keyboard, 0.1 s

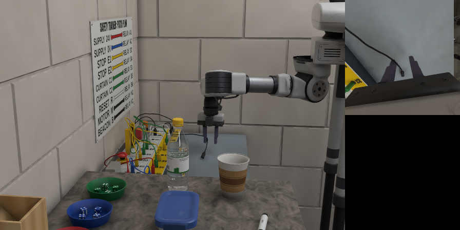R 166 580 1810, 0 100 0, 96 0 -27, 36. Base. Camera 641, 0 25 97, 100 0 0

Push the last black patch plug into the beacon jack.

> r9
